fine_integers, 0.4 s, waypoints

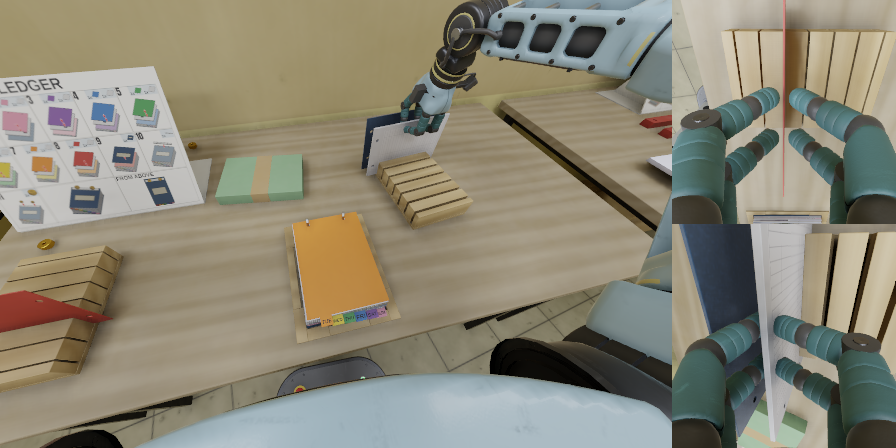R 604 -292 140, 32 5 -95, -93 -16 -32, 0, tips 19 -14 133, 19 0 124, -19 0 124, -19 -15 132. L 296 501 178, 0 -1 -100, 100 4 0, 6, tips 18 11 131, 19 -11 131, -19 -12 131, -19 12 131. Base. Camera 126 -12 446, 58 -11 -80, -18 -98 0
60450,-29236,13972,-21951,18579,-3095,0,1887,-1387,13327,1857,-8,12393,-1857,-16,12409,-1857,-1514,13175,29568,50140,17757,21714,22650,-83,610,1826,1130,13084,1857,-1100,13090,-1857,-1159,13076,-1857,1154,13120,0,0,0

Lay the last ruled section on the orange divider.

60449,-29335,16258,-21912,18679,-3018,0,1928,67,12790,1857,-1076,11645,-1857,-1172,11639,-1857,-655,12889,29503,50126,17804,21644,22716,-143,644,1827,1145,13091,1857,-1127,13100,-1857,-1181,13070,-1857,1156,13055,-21,-36,-13
